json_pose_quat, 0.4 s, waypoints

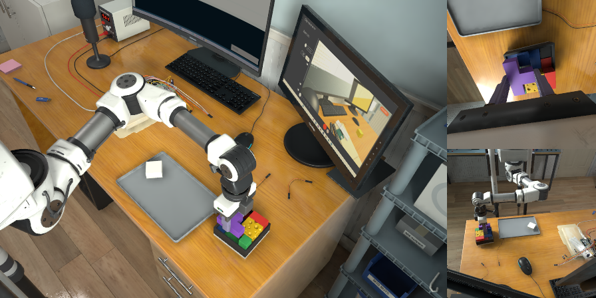R 597 -268 837, 0 0 -100, 100 4 0, 49. Base. Camera 183 -597 1661, 51 46 -73, 68 -73 2
{"arm": {"position": [0.597, -0.268, 0.837], "rotation": [0.000, 0.692, 0.722, -0.002], "gripper": 0.049}, "base": [0.000, 0.000, 0.000]}

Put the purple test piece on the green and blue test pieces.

{"arm": {"position": [0.594, -0.269, 0.829], "gripper": 0.037}}
